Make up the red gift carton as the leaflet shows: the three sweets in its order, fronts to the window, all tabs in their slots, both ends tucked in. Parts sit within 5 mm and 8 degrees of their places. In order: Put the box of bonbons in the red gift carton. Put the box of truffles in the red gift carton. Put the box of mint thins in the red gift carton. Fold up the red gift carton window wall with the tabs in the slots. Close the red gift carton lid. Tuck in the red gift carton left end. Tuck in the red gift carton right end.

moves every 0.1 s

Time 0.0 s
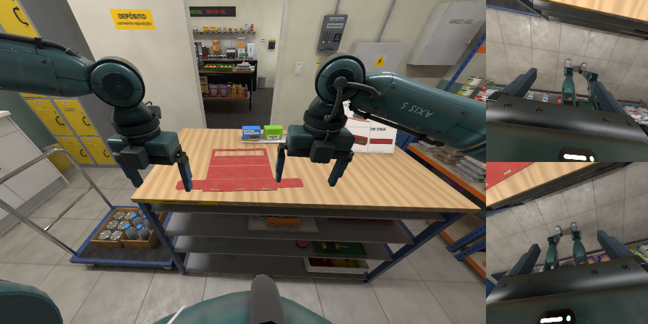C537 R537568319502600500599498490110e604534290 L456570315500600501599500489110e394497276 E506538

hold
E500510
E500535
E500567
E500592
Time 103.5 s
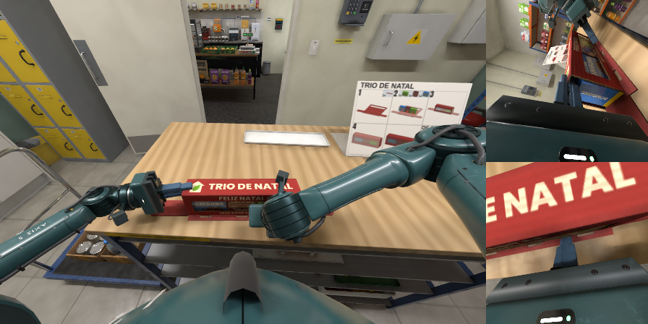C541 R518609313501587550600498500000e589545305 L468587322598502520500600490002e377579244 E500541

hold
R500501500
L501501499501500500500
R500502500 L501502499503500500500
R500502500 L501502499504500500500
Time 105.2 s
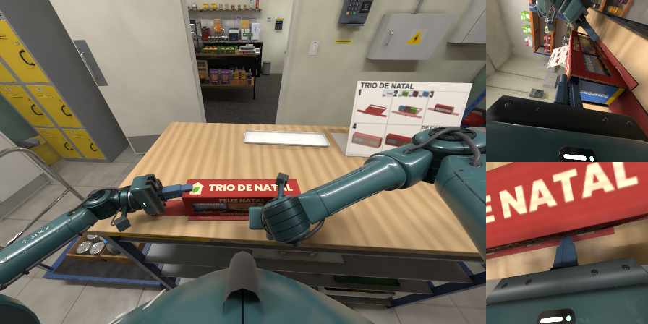C541 R518610312501586550600498500000e589546306 L468588321598500521500600502002e378582243 E500541

R500498494
R500495492498500500500
R499490492495500500500
R498484493492500500500
R496477495488500500500
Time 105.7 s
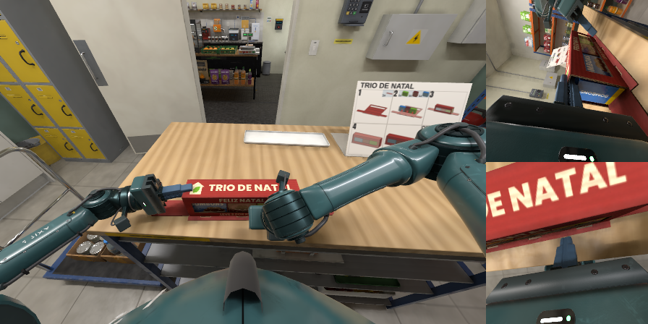C541 R518607309501589545600498500000e589544306 L468588321598500521500600502002e378582243 E500541

R494471496486500499500
R491467498485500500500
R489466499485500500500
R487469502485500500500
R485473507486500500500
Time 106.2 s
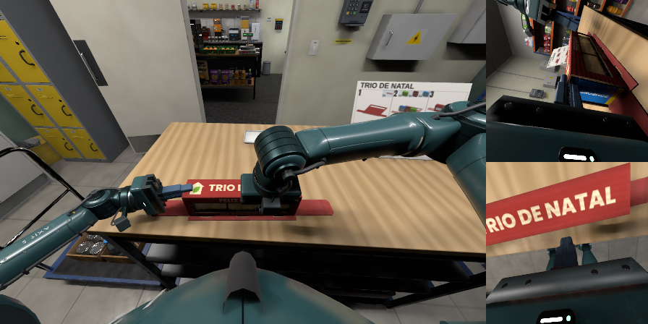C541 R513589308502598519600498501000e588535306 L468588321598500520500600502002e378582243 E500541

R484479514487500500500
R484486519489500500500
R488497519492500500500
R492505515496500500500
R496509509498500500500e494502502
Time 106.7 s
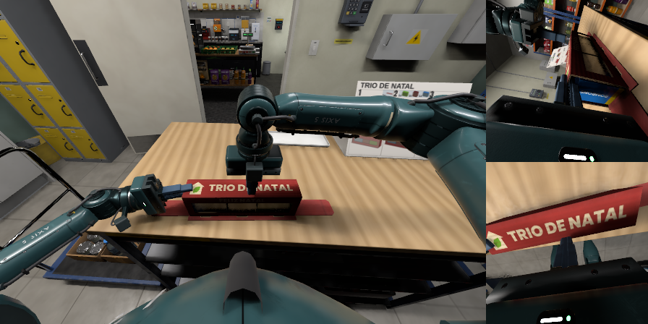C541 R506583315502600502600498501000e581534308 L468588321598500520500600502002e378582243 E500541

R499510505499500500500
R500509502
R500508501
R500506501
R500505501
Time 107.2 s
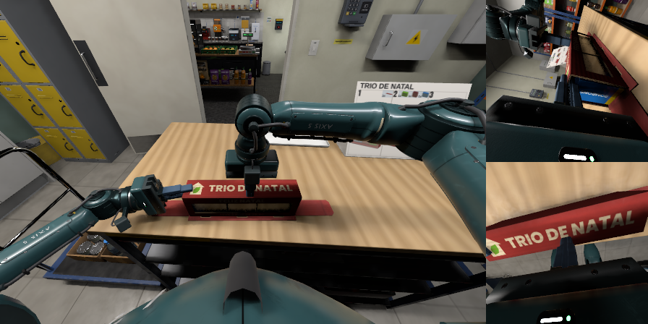C541 R505588317502600501600498501000e580536309 L468588321598500520500600502002e379582243 E500541

R500505501
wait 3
R500504501
R500502501
R500499501
R500496501 L500501502499500500500
R500493501 L500501502498500500500
R500492500 L501500501497500501500
